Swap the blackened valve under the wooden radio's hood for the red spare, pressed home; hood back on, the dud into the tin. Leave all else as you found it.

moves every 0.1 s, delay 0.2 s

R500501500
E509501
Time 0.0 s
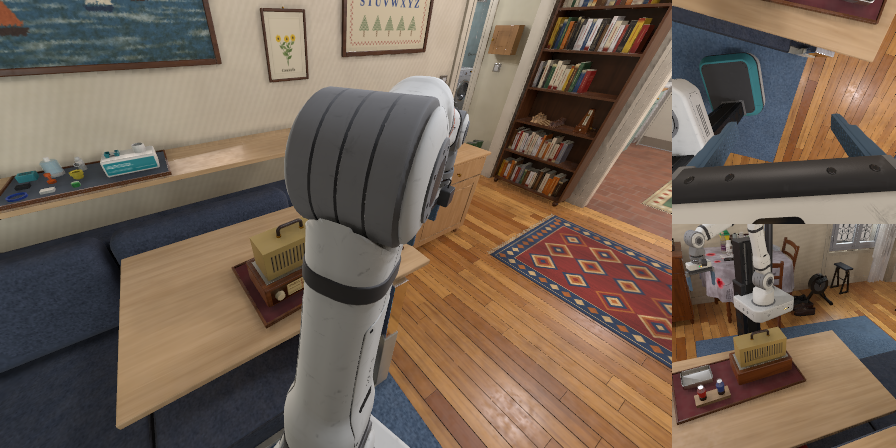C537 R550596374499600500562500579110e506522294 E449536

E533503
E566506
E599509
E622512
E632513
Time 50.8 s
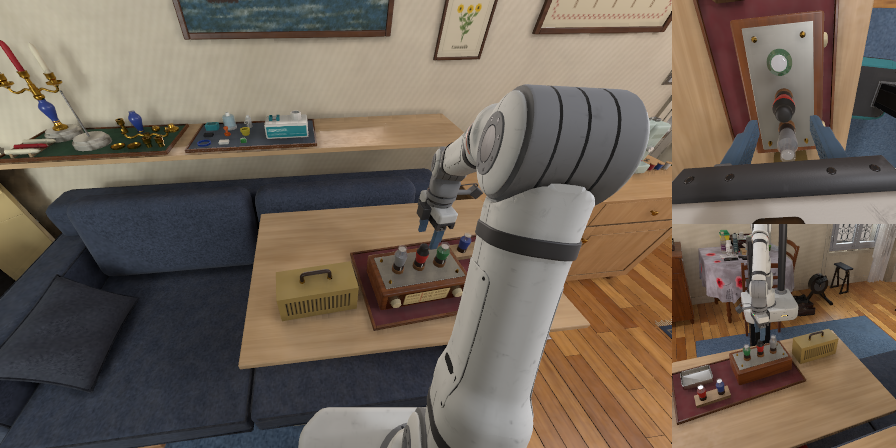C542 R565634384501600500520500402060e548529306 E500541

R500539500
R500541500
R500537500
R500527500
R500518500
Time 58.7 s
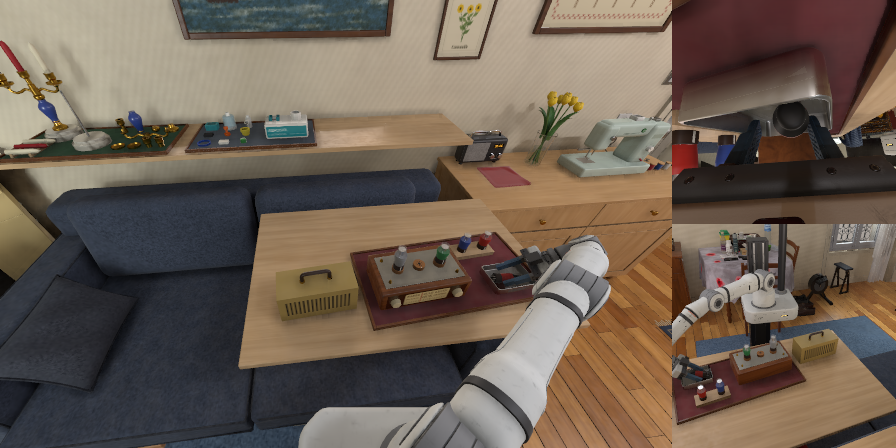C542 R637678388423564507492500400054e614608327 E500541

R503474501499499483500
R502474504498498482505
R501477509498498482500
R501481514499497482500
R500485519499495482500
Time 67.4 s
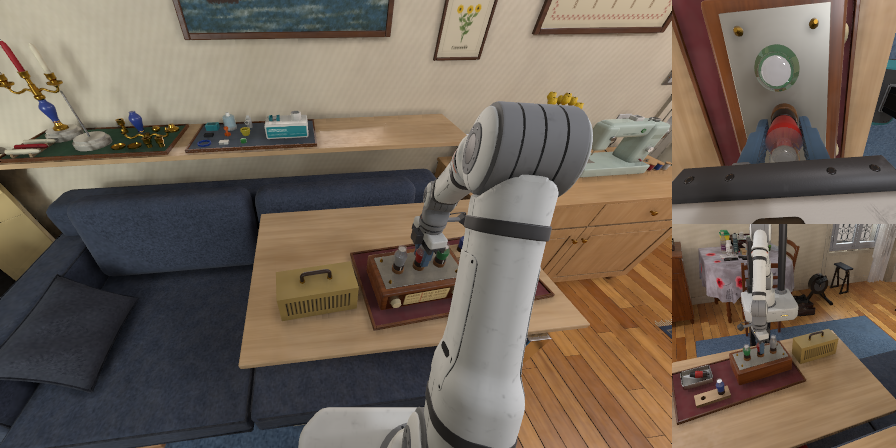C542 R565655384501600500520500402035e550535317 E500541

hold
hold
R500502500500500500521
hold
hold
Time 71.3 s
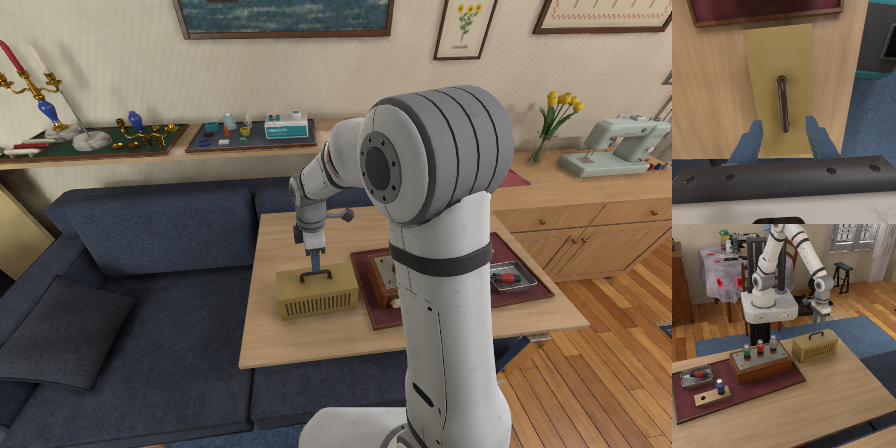C542 R486639369500600500520500402050e519528301 E500541

R500533499
R500534499
R500530500
R500523500
R501516499
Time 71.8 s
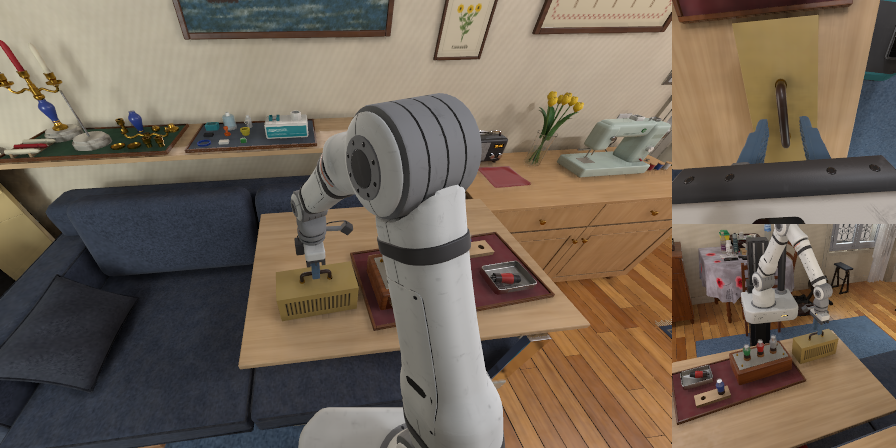C542 R486652369501600500520500402036e516532308 E500541

hold
R500505500
hold
R500504500500500500464
hold
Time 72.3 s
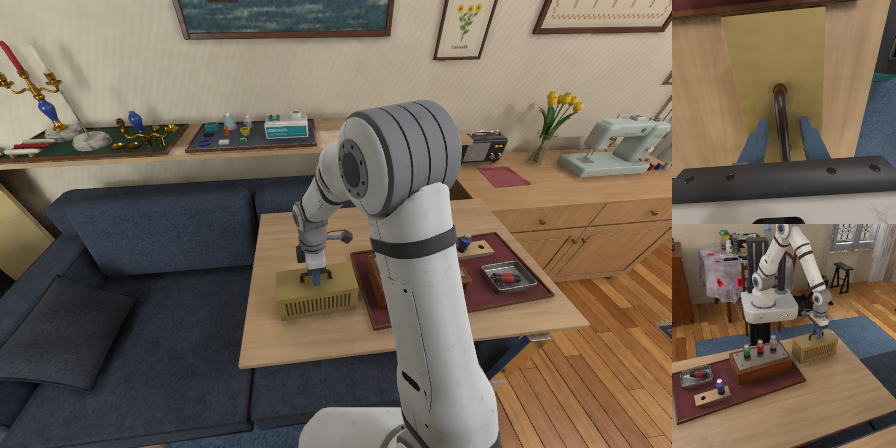C542 R486657369501600500520500402036e515533309 E500541

hold
hold
hold
hold
hold
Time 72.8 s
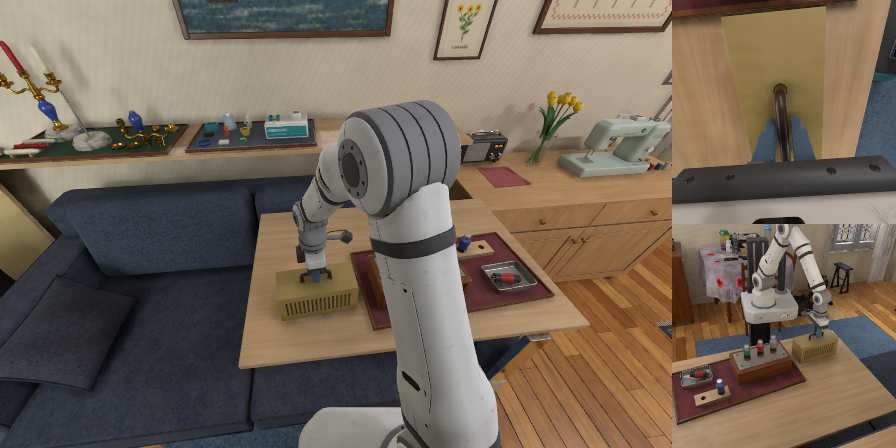C542 R486657369501600500520500402012e515533309 E500541

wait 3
R500498500
R500492500
R500484500
R500479500
R500483500
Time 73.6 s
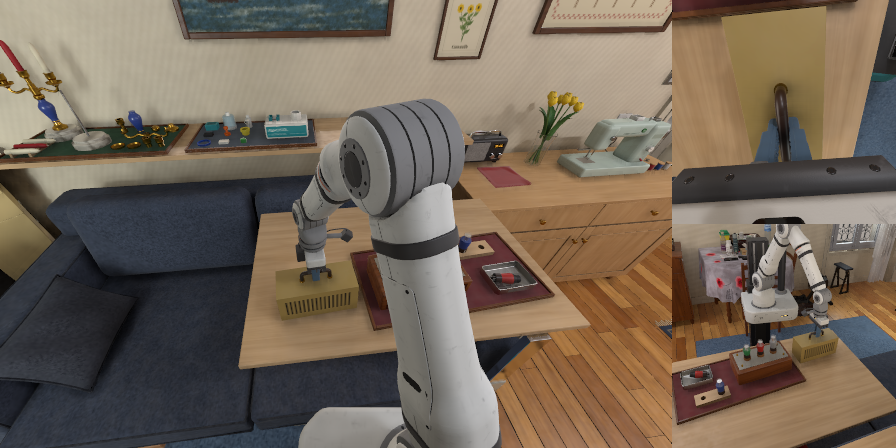C542 R486654368501600500520500402011e516533308 E500541

R500492500
R500499500
hold
R500502499
hold
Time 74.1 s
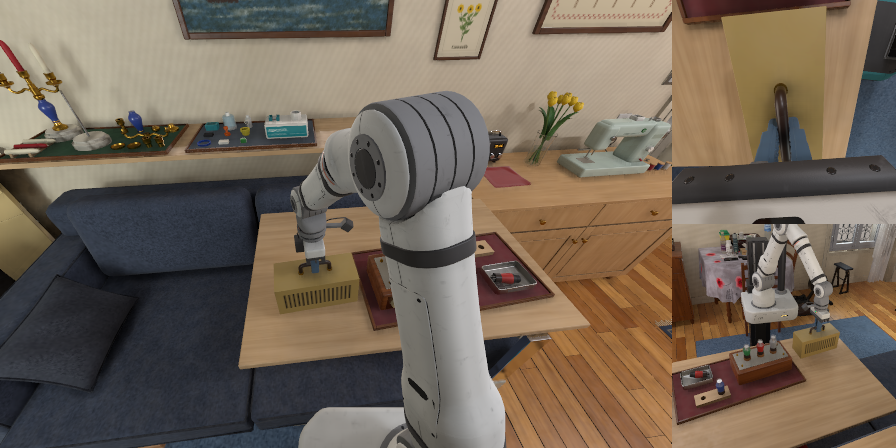C542 R486646368501600500520500402011e518530304 E500541

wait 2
R500495500
R500485500
R501470500
R502459500
R505452501
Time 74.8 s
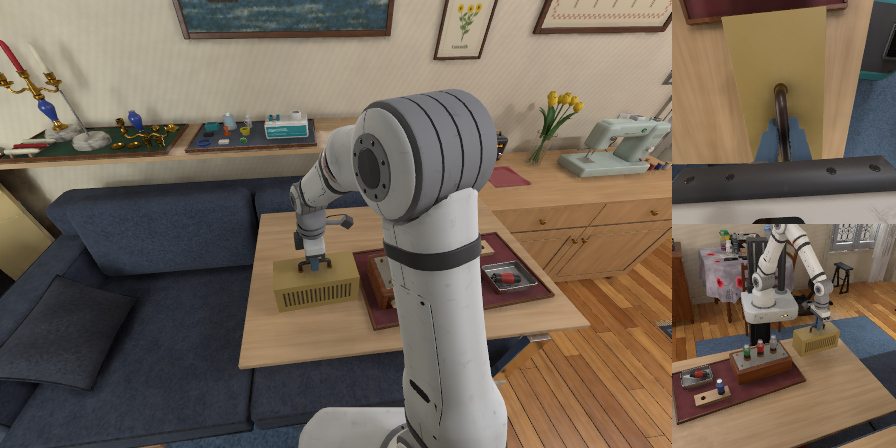C542 R486641368501600500520500402011e520528300 E500541

R509451502
R518453503
R526458504
R535465507
R541473509
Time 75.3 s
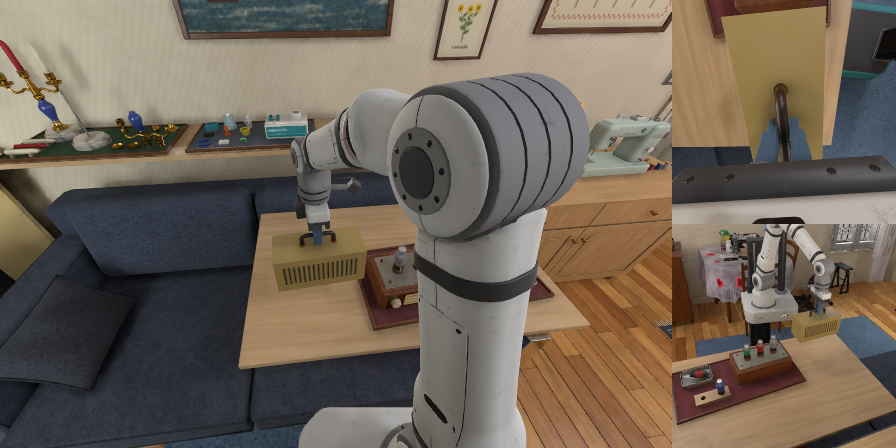C542 R492614369500600500520500402011e527523289 E500541

R547482510
R550490509
R552495510
R553500510
R554503511
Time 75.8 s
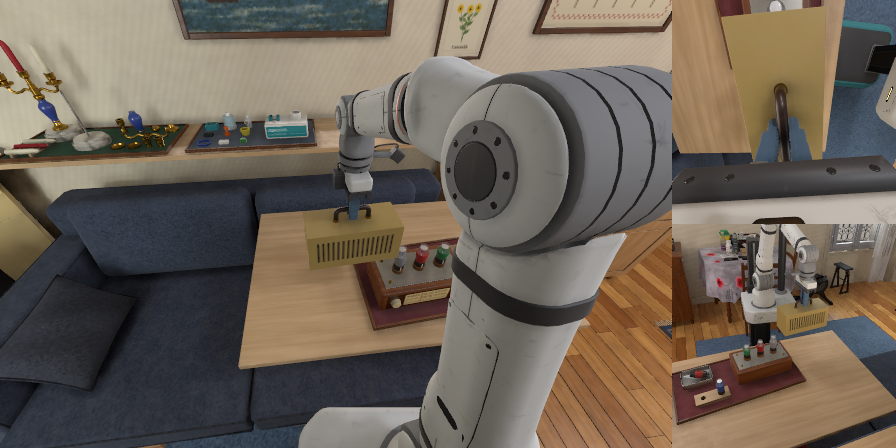C542 R516602374500600500520500402011e534521286 E500541

R554503511
R554503511
R553504511
R553507511
R551512511
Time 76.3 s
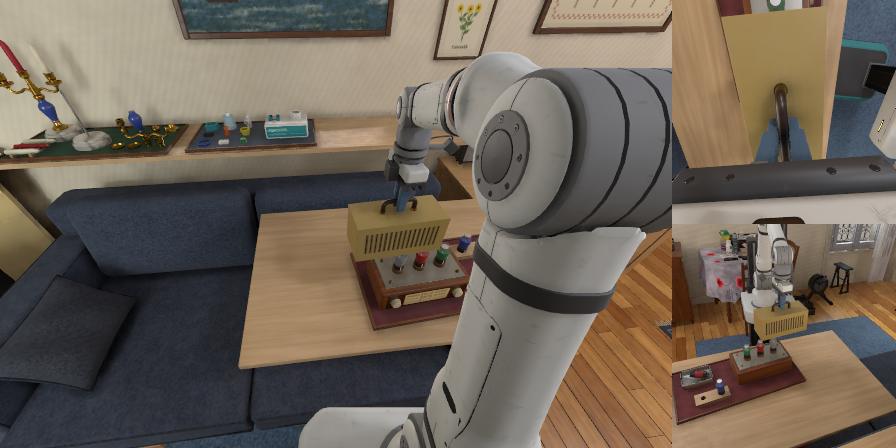C542 R544601380500600500520500402011e541522290 E500541

R538528508
R522543505
R509551502
R502550500
R500540499
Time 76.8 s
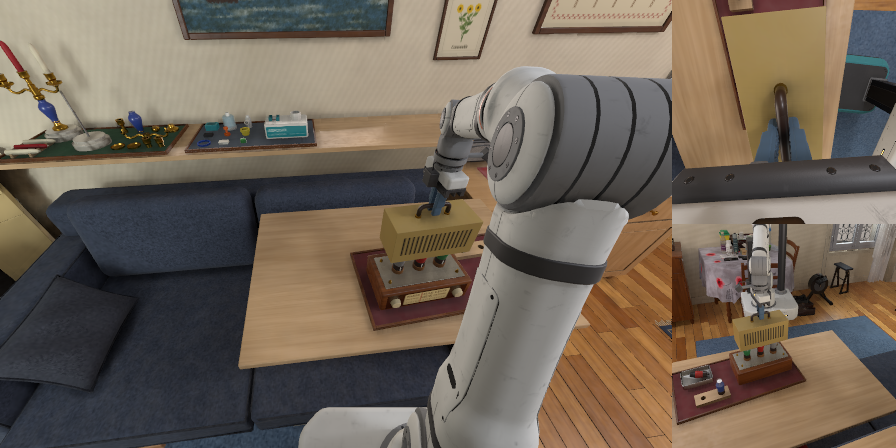C542 R564613384500600500520500402011e546526299 E500541

R499530499
R499521499
R500518499
R500515500
R500512500
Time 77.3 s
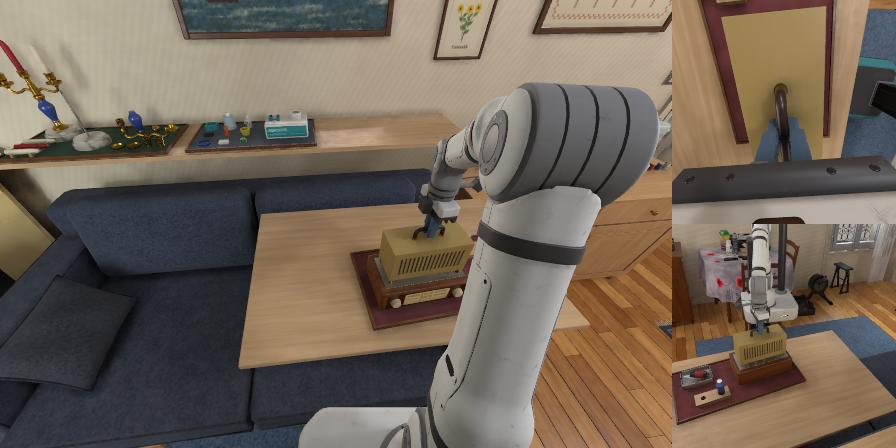C542 R564629384501600500520500402011e547528304 E500541

R500508500
hold
hold
hold
R500505500500500500529
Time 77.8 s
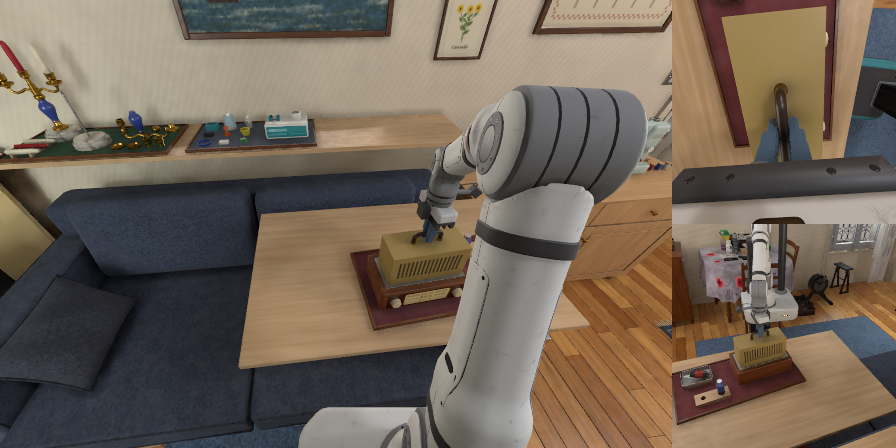C542 R564633384501600500520500402011e548529305 E500541

hold
hold
hold
hold
hold
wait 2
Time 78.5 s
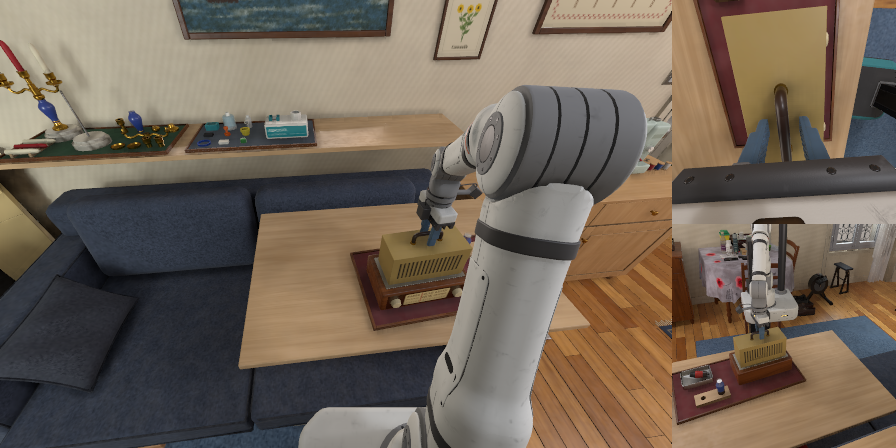C542 R564633384501600500520500402040e548529305 E500541

R500500500
R500494500
R500483500500500500540
R501470499500500500540
R500461494500500500540
R498460485500500500540
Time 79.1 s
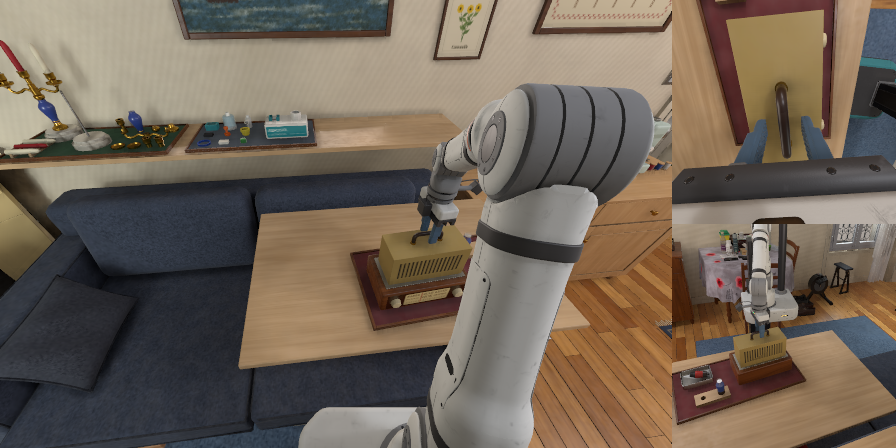C542 R564627384501600500520500402042e547527301 E500541

R495467479500500500540
R494477475500500500540
R495486478500500500537
R497493485
R499499493
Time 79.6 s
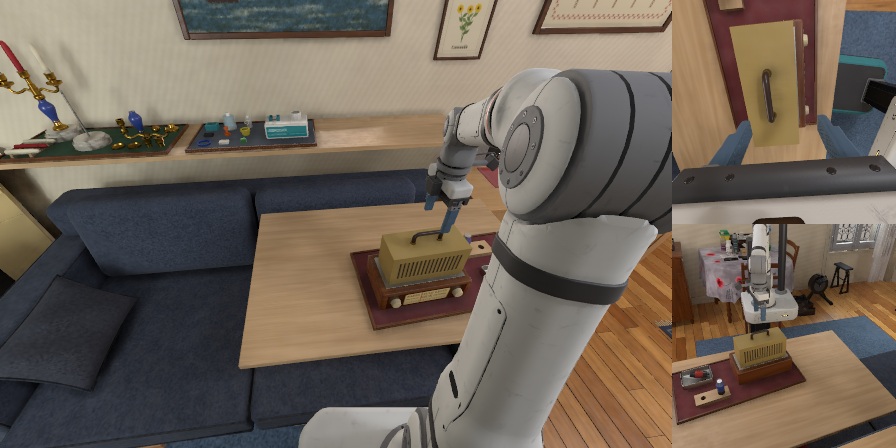C542 R563608376501600501520501402082e544522289 E500541

R500503498
hold
hold
hold
hold
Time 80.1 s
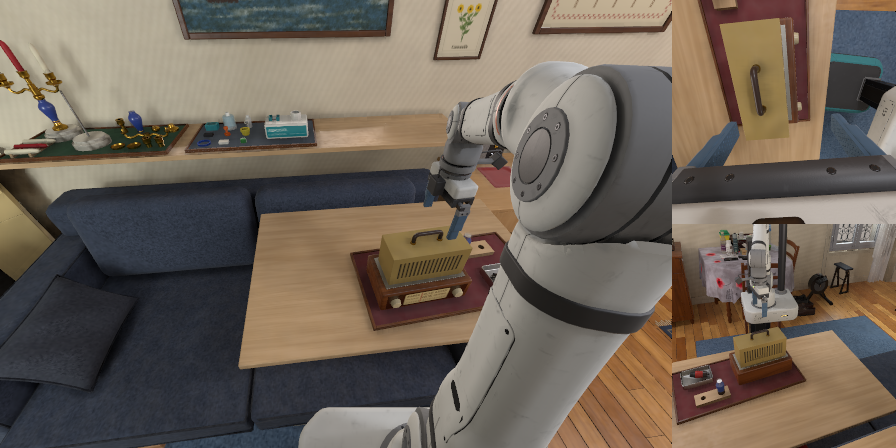C542 R562605372501600501520500402110e543521284 E500541

hold
hold
hold
hold
hold
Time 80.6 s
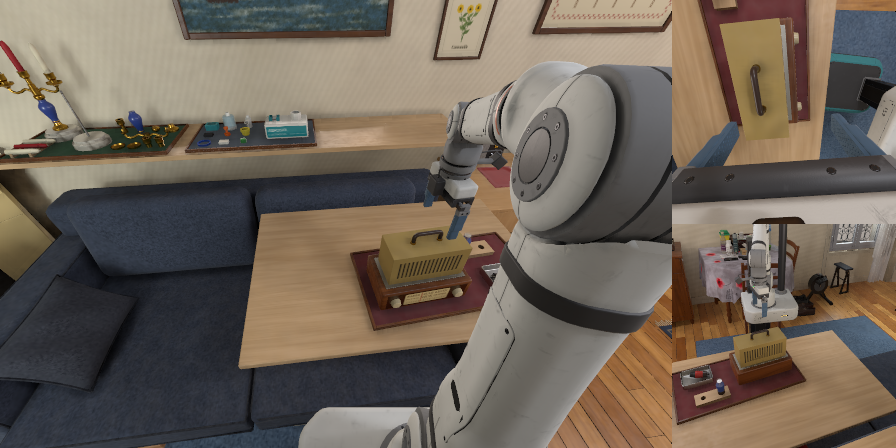C542 R562605372501600501520500402110e543521284 E500541

hold
hold
hold
hold
hold
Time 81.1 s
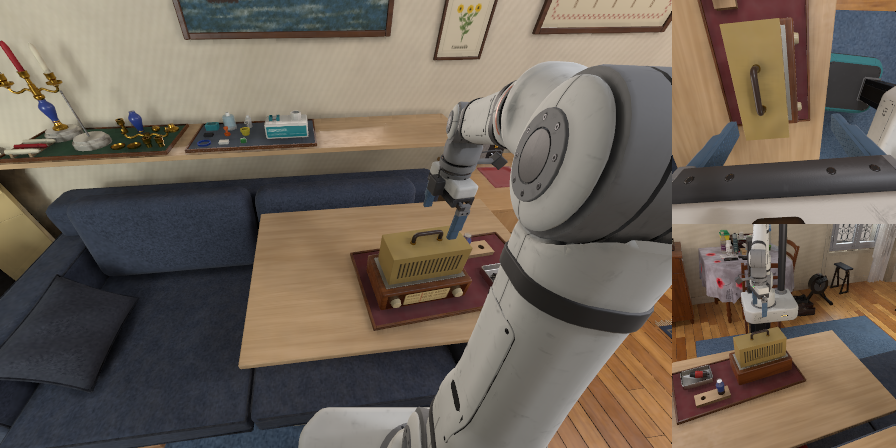C542 R562605372501600501520500402110e543521284 E500541

done
